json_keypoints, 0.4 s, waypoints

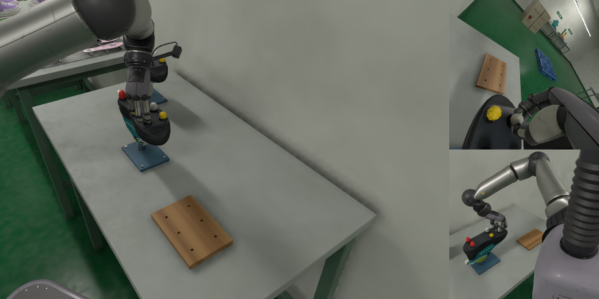R 371 -301 184, 1 1 -100, -92 -40 -1, 8, tips 10 28 104, 20 50 105, 5 48 104, -8 34 49. Base. Camera -194 -743 619, 73 31 -61, 40 -92 2
{"arm": {"points": [370.1, -302.0, 304.1, 384.2, -295.6, 184.3, 358.3, -306.9, 184.0], "thumb": [10.5, 28.1, 104.2], "index": [20.3, 50.3, 105.1], "middle": [4.7, 47.7, 104.4], "ring": [-8.1, 33.9, 48.8]}, "base": [0.0, 0.0, 0.000]}

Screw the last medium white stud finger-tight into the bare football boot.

{"arm": {"points": [370.3, -302.3, 304.1, 378.9, -308.8, 184.1, 363.2, -296.4, 184.0], "thumb": [15.0, 45.7, 97.8], "index": [18.3, 42.2, 102.1], "middle": [4.6, 42.6, 102.1], "ring": [-8.1, 35.3, 47.3]}}
